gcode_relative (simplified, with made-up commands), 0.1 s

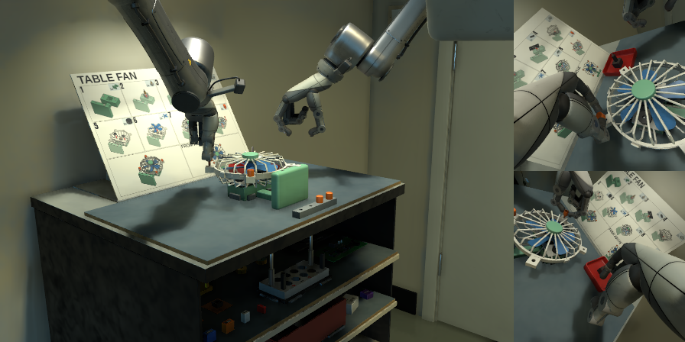R 647 -195 113, 0 1 -100, 79 61 1, 22, tips 15 24 122, 17 78 123, 7 47 80, -11 44 71. L 682 41 89, 0 0 -100, -79 61 0, 2, tips 18 -38 122, 19 -63 124, 7 -48 72, -11 -45 64. Camera -245 675 346, 75 -62 -25, -64 -77 -2

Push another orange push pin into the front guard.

T1 G91 G1 X0.0 Y0.0 Z0.0 A0.0 B0.0 C0.0 S22.6
T2 G91 G1 X0.1 Y0.1 Z-1.0 A0.0 B0.0 C0.0 S0.0
